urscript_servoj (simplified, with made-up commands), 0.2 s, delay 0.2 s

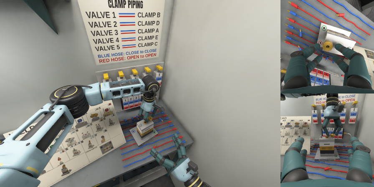R joints -38 37 -22 135 10 9 92, 357 -65 1011, 77 64 7, 64 -77 0, 112, tips 19 -66 131, 19 66 131, -19 66 131, -19 -66 131. L joints 89 16 -91 78 -91 88 -151, 509 29 1007, 0 0 -100, -83 55 0, 35, tips 19 26 131, 19 -25 131, -19 -22 131, -19 23 131. Torso joints 757. Base. Camera 138 13 1470, 77 12 -62, 16 -99 0
right: servoj([-0.6674, 0.6464, -0.3810, 2.3508, 0.1741, 0.1616, 1.6080])
right: rq_move(0)
right: set_thumb([0.019, -0.066, 0.131])
right: set_index([0.019, 0.066, 0.131])
right: set_middle([-0.019, 0.066, 0.131])
right: set_ring([-0.019, -0.066, 0.131])
left: servoj([1.5463, 0.2793, -1.5906, 1.3682, -1.5933, 1.5423, -2.6375])
left: rq_move(174)
left: set_thumb([0.019, 0.026, 0.131])
left: set_index([0.019, -0.025, 0.131])
left: set_middle([-0.019, -0.022, 0.131])
left: set_ring([-0.019, 0.023, 0.131])
set_torso([0.757])
set_base([0.000, 0.000, 0.0000])

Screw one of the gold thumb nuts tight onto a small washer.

left: servoj([1.5511, 0.2896, -1.5824, 1.3849, -1.5873, 1.5457, -2.5356])
left: rq_move(181)
left: set_thumb([0.019, 0.024, 0.131])
left: set_middle([-0.019, -0.024, 0.131])
left: set_ring([-0.019, 0.024, 0.132])
set_base([0.000, 0.000, 0.0001])
